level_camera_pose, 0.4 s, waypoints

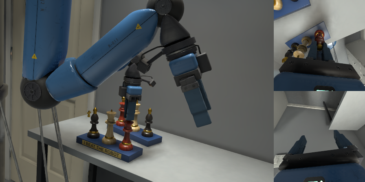R 151 140 552, 45 89 -9, 25 -3 97, 94. L 0 304 1029, 0 100 0, 33 0 -94, 20. Base. Camera 467, 2 19 98, 99 -10 0
R538535388545589491525497597094 L500576507500600500533500406020 B500500500

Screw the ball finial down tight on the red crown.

L500576507500600500524500403034
